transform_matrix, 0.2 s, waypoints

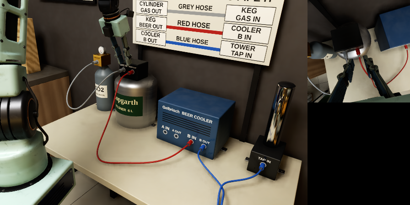R 601 -42 1101, 33 -11 -94, -31 -95 0, 32. Base. Camera -338 -428 1358, 88 24 -41, 27 -96 3
matrix: 0.889 -0.315 0.334 0.601 -0.296 -0.949 -0.108 -0.042 0.351 -0.003 -0.936 1.101; gripper: 0.032
base: 0.000 0.000 0.000

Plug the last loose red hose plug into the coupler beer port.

matrix: 0.890 -0.314 0.330 0.574 -0.295 -0.949 -0.107 -0.032 0.347 -0.002 -0.938 1.132
